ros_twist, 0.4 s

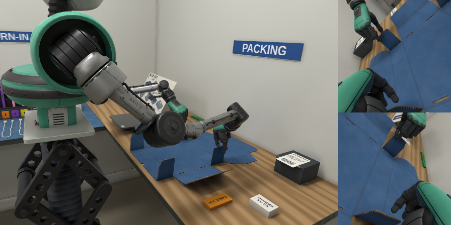R 583 -141 81, 16 0 -99, 19 98 4, 19, tips 15 22 124, 16 68 125, 6 43 74, -10 40 66, -21 39 60. L 544 145 85, 16 -1 -99, -22 97 -4, 10, tips 15 -28 123, 16 -63 124, 6 -43 74, -10 -40 65, -21 -39 59. Base. Camera -76 -847 524, 47 83 -30, 88 -48 4

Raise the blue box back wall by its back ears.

right_twist: {linear: {x: 0.002, y: 0.000, z: -0.004}, angular: {x: 0.00, y: -0.01, z: 0.00}}
right_gripper: {position: 0.008}
right_thumb: {thumb_x: 0.000, thumb_y: 0.014, thumb_z: 0.000}
right_index: {index_x: 0.000, index_y: -0.017, index_z: 0.000}
right_middle: {middle_x: 0.000, middle_y: 0.000, middle_z: 0.000}
right_ring: {ring_x: 0.000, ring_y: 0.000, ring_z: 0.000}
right_little: {little_x: 0.000, little_y: 0.000, little_z: 0.000}
left_twist: {linear: {x: 0.000, y: 0.001, z: -0.002}, angular: {x: 0.00, y: 0.00, z: 0.00}}
left_gripper: {position: 0.005}
left_thumb: {thumb_x: 0.001, thumb_y: -0.016, thumb_z: -0.001}
left_index: {index_x: 0.001, index_y: 0.016, index_z: 0.000}
left_middle: {middle_x: 0.000, middle_y: 0.000, middle_z: 0.000}
left_ring: {ring_x: 0.000, ring_y: 0.000, ring_z: 0.000}
left_little: {little_x: 0.000, little_y: 0.000, little_z: 0.000}
cmd_vel: {linear: {x: 0.000, y: 0.000}, angular: {z: 0.000}}
